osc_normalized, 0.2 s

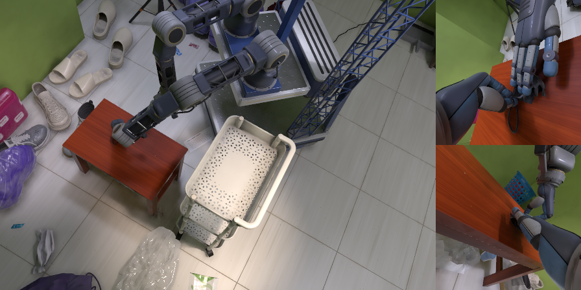R 684 130 330, 24 13 -96, 90 35 27, 22, tips 46 87 62, 22 121 81, 3 123 92, -15 122 82. L 787 149 364, 9 0 -100, -8 100 0, 0, tips 11 -35 104, 14 -42 105, 4 -39 104, -10 -38 102. Camera 794 878 1842, -25 -35 -90, -95 28 16

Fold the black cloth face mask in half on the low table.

[-0.007, -0.001, 0.097, 0.000, 0.000, 0.000, 0.63, 0.000, 0.000, 0.000, 0.000, 0.000, 0.000, 0.002, 0.017, -0.009, 0.000, 0.000, 0.000, 0.000, 0.000, 0.000, 0.000, 0.000, 0.000, 1.00, 0.000, 0.000, 0.000, 0.000, 0.000, 0.000, 0.000, 0.000, 0.000, 0.000, 0.000, 0.000]
